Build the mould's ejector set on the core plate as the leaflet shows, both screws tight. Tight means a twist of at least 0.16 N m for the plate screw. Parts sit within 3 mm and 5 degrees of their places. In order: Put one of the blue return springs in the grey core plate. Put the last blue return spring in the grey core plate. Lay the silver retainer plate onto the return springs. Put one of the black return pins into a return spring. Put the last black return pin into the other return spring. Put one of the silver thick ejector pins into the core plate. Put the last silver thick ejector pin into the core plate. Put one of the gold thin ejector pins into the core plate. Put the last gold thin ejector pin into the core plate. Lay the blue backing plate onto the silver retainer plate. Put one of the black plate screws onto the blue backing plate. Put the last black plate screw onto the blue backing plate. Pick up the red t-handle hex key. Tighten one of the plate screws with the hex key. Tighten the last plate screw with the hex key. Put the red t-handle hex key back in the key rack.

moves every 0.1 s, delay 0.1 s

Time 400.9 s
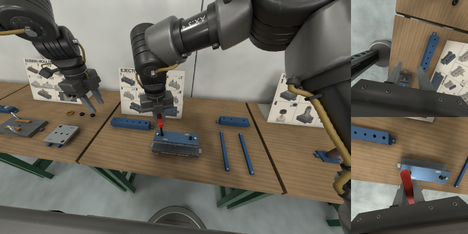C546 R483592332501600500597499523018e536500302 L422577337500600500515500599040e379498294

R500501500500509500500
R500501500500509500500
R500501500500509500500
R500502500500510500500
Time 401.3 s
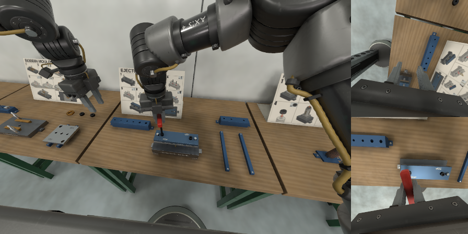C546 R483592332501600501599499513018e537501303 L422577337500600500515500599040e379498294

R500501500500510500500
R500501500500509500500
R501501500500509501500
R501502500500509501500
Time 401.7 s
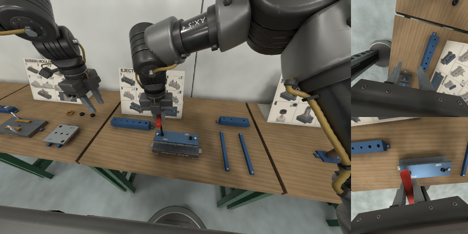C546 R483592332501600501600499499018e537501303 L422577337500600500515500599040e379498294

R500501500500509500500
R500501500500509500500
R500501500500509500500
R500502500500509500500
